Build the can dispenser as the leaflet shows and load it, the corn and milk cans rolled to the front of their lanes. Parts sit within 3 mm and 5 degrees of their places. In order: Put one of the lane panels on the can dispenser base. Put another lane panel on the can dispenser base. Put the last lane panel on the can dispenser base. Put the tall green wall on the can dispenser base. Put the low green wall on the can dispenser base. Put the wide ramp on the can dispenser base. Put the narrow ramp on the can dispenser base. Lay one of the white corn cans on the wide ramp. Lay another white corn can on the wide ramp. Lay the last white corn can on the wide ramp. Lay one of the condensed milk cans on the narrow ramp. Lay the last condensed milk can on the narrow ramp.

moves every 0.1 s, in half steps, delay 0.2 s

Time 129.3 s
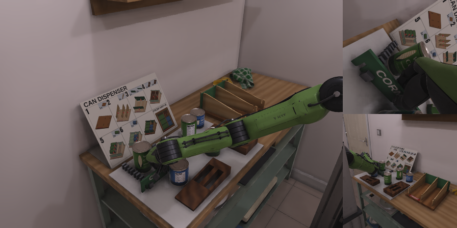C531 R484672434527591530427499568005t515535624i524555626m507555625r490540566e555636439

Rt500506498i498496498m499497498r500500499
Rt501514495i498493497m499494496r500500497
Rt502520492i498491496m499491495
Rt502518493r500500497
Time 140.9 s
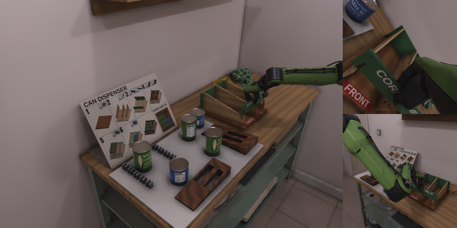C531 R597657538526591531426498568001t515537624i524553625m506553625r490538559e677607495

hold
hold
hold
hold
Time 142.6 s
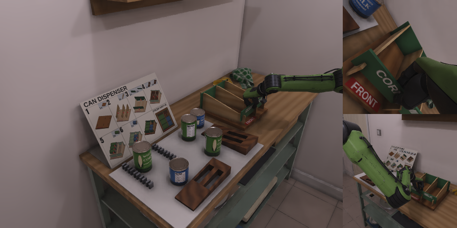C531 R597663538526591532427498568001t515537624i524553625m506553625r490538559e677612496

R500510498e502510500
R500510498e502510500
R500510498e502510500
R500510500e502510500
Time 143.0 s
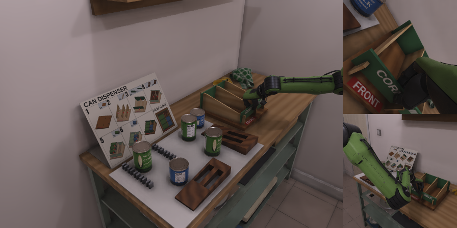C531 R597665538526591532427498568001t515537624i524553625m506553625r490538559e677615496

R500508500e502508500
R500508500e502508500
R500506500e502508500
R500506500e502508500
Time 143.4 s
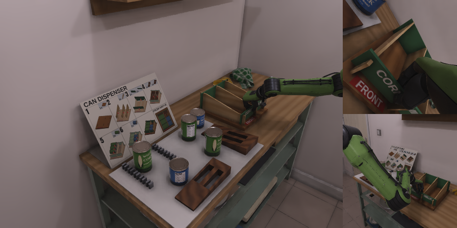C531 R597667538526591532427498568001t515537624i524553625m506553625r490538559e677617496

R500506498e502506500
R500506498e502506500
R500504500
hold
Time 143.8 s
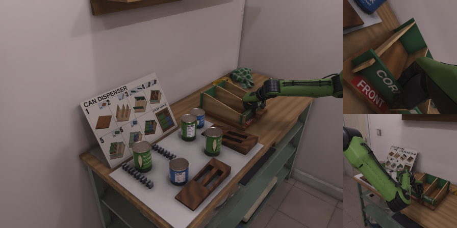C531 R597669538526591532427498568001t515537624i524553625m506553625r490538559e677618496

R500504500
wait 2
Rt501512496i498494498m500494497
Rt500503499i500498499m500498499
Rt500499500i500501500m500501500
Rt500498500i500502500m500502500
Rt500497500i500504500m500504500
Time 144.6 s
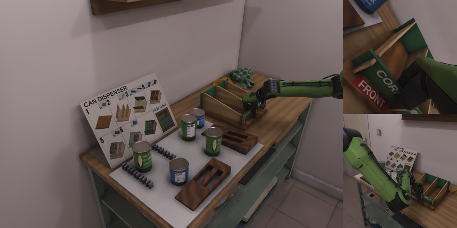C531 R597669538526591532427498568002t514536624i524553625m506553625r490538559e677618496

Rt500495500i500507500m500507500r500500501
Rt501495500i500507500m500507500r500501504
Rt501499500
Rr500501504
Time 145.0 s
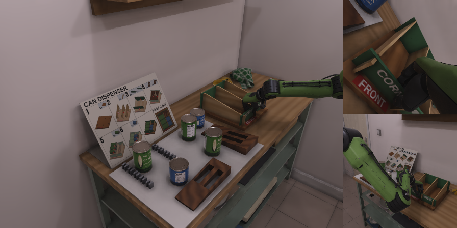C531 R597669538526591531427498568014t514531624i524560625m506560625r490538560e677618496

Rm501501500r500502504
hold
R500498500
R500494500
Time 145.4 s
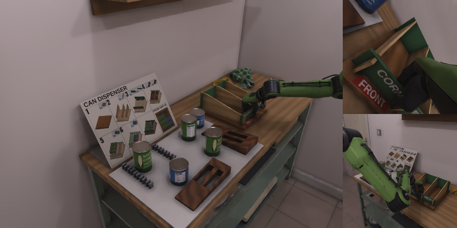C531 R597669538526591531427498568016t515532624i524562625m506562625r490540565e677618496

R500480498504500497500
R499466496506500497500
R497454494507500495500
R497452494507500493500
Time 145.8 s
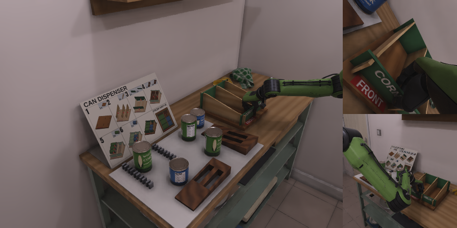C531 R597665538527590533426497568016t515532624i524562625m507563625r490540566e677617497

R495462497505500495500
R496478501
hold
hold
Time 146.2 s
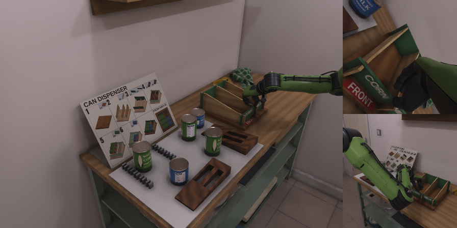C531 R596658537530588537426497568016t515532624i524562625m507563625r490540566e675616499

R502500500
hold
R500496500
R500486500500500500500e498490500
R500474500e500476500
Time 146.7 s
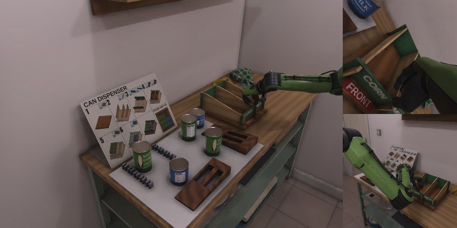C531 R596657537530588537426497568016t515532624i524562625m507563625r490540566e675616499

R500466500e500466500
R500474500e500472500
R500488500
hold
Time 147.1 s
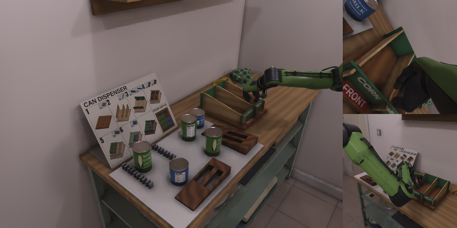C531 R596652537530588537426497568016t515532624i524562625m507563625r490540566e675611499

hold
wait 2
Rt500498501i500503501m500499500
Rt499488503i498515503m499492494
Rt499473502i498530502m498482475
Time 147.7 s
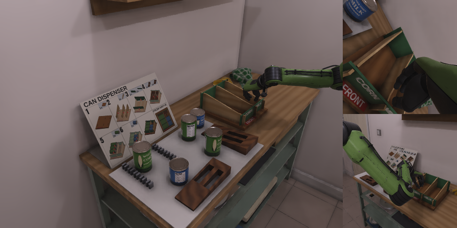C531 R596651537530588537426497568016t515532624i524562625m507563625r490540566e675610499

Rt500464499i492536498m499482459
Rt501468496i494528495m500492462
Ri494515496m501498478
Rm501499492
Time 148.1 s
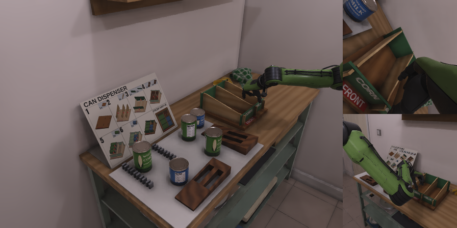C531 R596651537530588537426497568054t514501626i519597627m505543591r490540566e675610499

Rm501500495
hold
R502500498500496500500t500511501i500494501
R506504489503486504500t500518501i500488501
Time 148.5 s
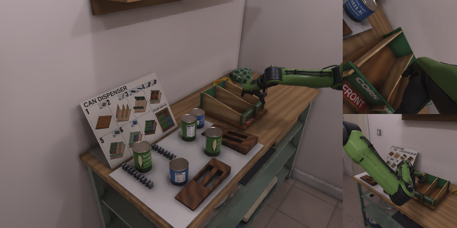C531 R596651537530588537426497568071t515488623i515604624m506543575r490540566e675610499

R513508479503474508500t500516501i500488501
R515508473504460509500t500514500i500493499
R514508467501452508500t500514500i500491499
R514508463497450507500t500513500i500490499
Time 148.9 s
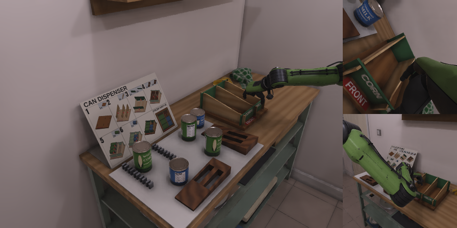C531 R597652534522588542418493557048t515505624i516591626m506544575r490540566e681606501

R512508463492450503500t500512500i500488500
R509512462488450500500t500509500i500488500
R508516464485450497500t500508500i500488500
R509518472482452493500t500506500i500489500
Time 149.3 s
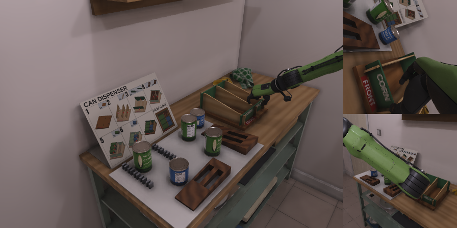C531 R599654525500590543402491519024t515522624i516577625m506544575r490540566e691582513

R508518478480452491500t500501500i500497500m500500499
R506514479480454489500t500498500
R500506478478454490500t500501500i500498500
R493496475478454490500t501509498i501489498m500500498r500500498
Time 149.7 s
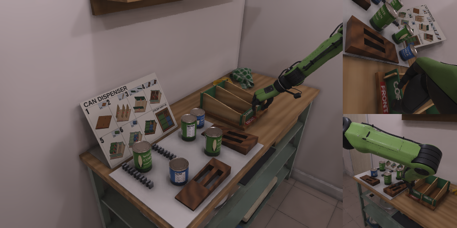C531 R601658519492595530401497484016t515525624i516569625m507544574r490540566e682563522

R490488475480458489500t500503500i500497500m500500501r500500501
R489484482484466491500t500505499i500496499m499500500r500499500
R492484489488478492500t499496501i499503501m500500501r500500501
R497492496493490495500t499498501
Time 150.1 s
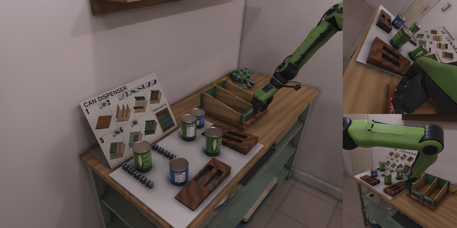C531 R599656513493599514411500455009t516530624i516564625m506544574r490540566e667551526

hold
R500500500
hold
hold
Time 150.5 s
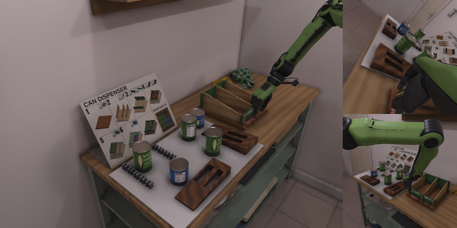C531 R599655513494599510413500451012t515528625i515565625m507544574r490540566e664549527

hold
B500500506
B500500520
R500498498500498500500 B500500538
B500500553
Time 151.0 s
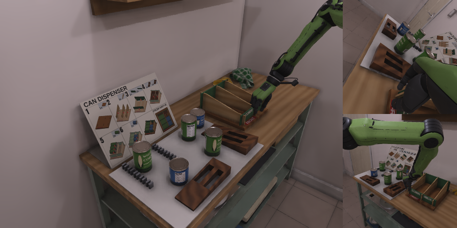C531 R596655511494599510414500449012t515528625i515565625m507544574r490540566e661549527

R495500497 B500500563
B500500566
B500500563
B500500553
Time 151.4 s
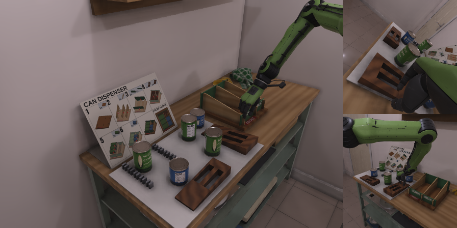C531 R577655498493599509425500434012t515528625i515565625m507544574r490540566e638548524

B500500540
B500500522
R502500502
R503500504
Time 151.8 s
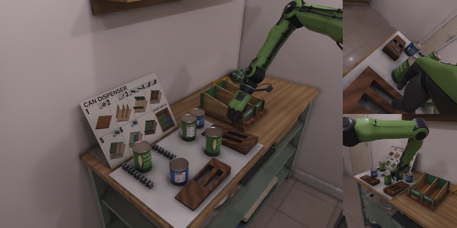C531 R565655487492599508433500426012t515528625i515565625m507544574r490540566e624548521

hold
hold
hold
hold
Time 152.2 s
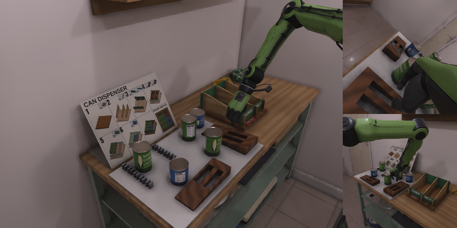C531 R565655487491599508433500426012t515528625i515565625m507544574r490540566e622549521

R500502502500502500500
R503502504
R503502504500502502500
hold
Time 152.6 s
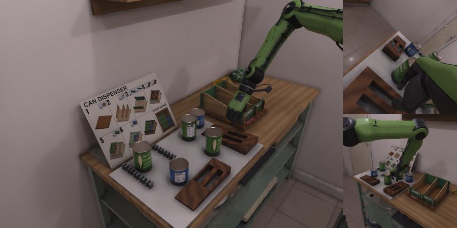C531 R565655487492599508433500426012t515528625i515565625m507544574r490540566e623549521

hold
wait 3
R498498498
hold
hold
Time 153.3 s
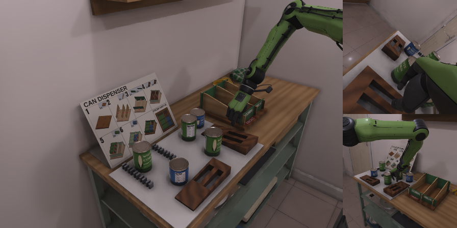C531 R566656488491599508432500427012t515528625i515565625m507544574r490540566e624549521

hold
R500504498
R500516498e498516500
R500532500e498532500
R500546500e500542500
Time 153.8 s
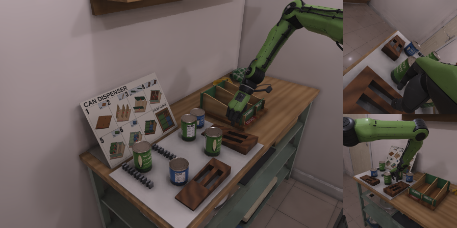C531 R565656487491599508432500427012t515528625i515565625m507544574r490540566e624550521

R500556500e502548502
R498558498e504548501
R498554498e502546500
R495552497e500544500
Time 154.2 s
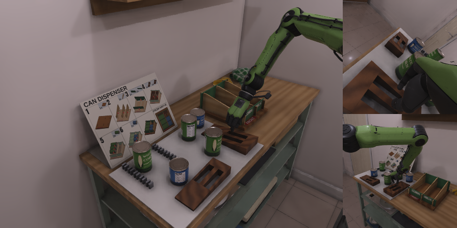C531 R566664488491599508432500427012t515528625i515565625m507544574r490540566e624558521

R493546497e496542499
R493534497e494534499
hold
hold
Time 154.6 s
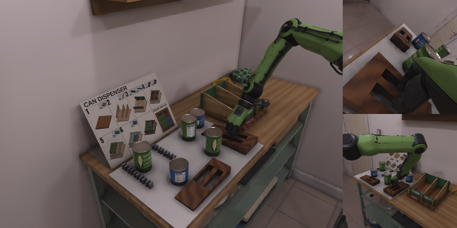C531 R566674488491599508432500427012t515528625i515565625m507544574r490540566e624568521

R502496500i499501500
hold
Ri500501500
Rt500506500i500495500
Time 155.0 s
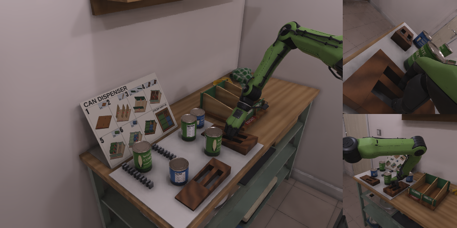C531 R565676487491599508432500426012t515528625i515565625m507544574r490540566e623570521

hold
Rt500506500i500495500
Rt500501500i500497500
Rt501513496i502488496r500500499
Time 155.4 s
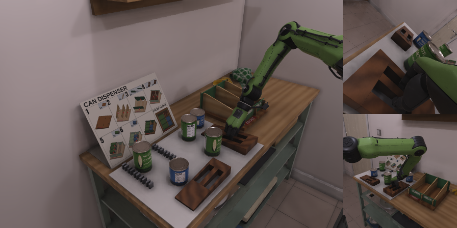C531 R565676488491599508432500427007t515531625i515562626m507544574r490540566e624570521

R500500498t503528488i505473488m500500497r500500497
Rt506541478i508462478
Rt506541478i508462477m500500497r500500497
Ri508461477m500500497r500500497
Rm500500497
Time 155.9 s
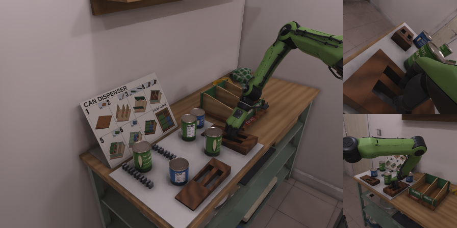C531 R565676487491599508432500427003t515534624i516560625m507544571r490540563e624570521

Rt506539479i508462478m500500497r500500497
Rt505537481i507464480m500500497r500501497
Rt505535482i507465481m500500497
Rr500496501
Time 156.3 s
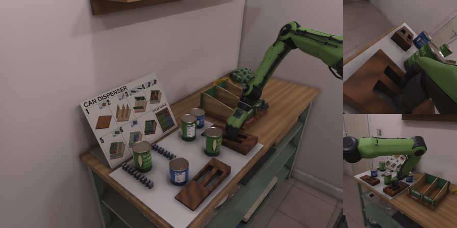C531 R565676487491599508432499426003t515534624i516560625m507544568r490540560e624570521

hold
hold
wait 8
R500492500e498492498
R500482500e498480498
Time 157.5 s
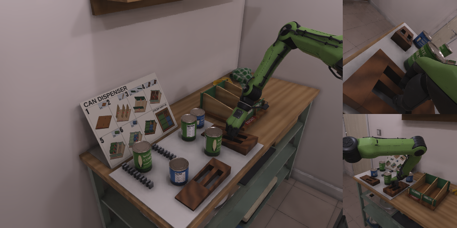C531 R565676487491599508432499427003t515534624i516560625m507544565r490537560e624570521

R500468498e498468500
R502456498e498460498
R502446498e496452499
R502440500e494450499
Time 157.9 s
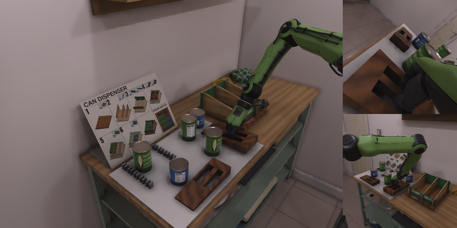C531 R565673487491599508432500427003t515534624i516560625m507544565r490537560e623567521

R502442502e496452499
R504442501e498454498
R506444501e498454500
R506446501e498454500
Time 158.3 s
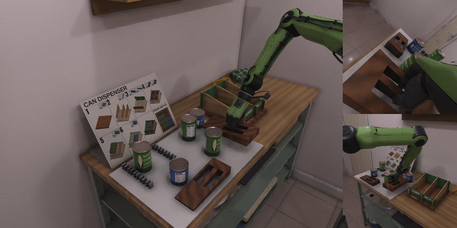C531 R565661487491599507433499426003t515534624i516560625m507544565r490537560e623553521

R506444501e498454500
R506446501e498454500
R506446501e500456500
R506446501e498454500
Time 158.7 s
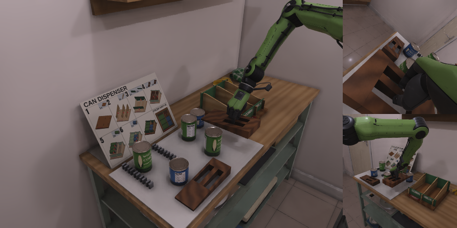C531 R565651487491599507433499426003t515534624i516560625m507544565r490537560e623543521

R506446501e498454500
R506444501e498454498
R506444501e498454500
R504446501e498454500
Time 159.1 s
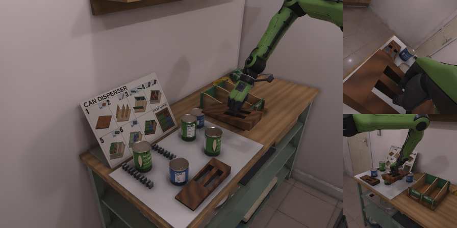C531 R565641487491599507432499426003t515534624i516560625m507544565r490537560e623534521

R504448501e500456500
R506456501e502458502
R506468501e502468502
R502484500
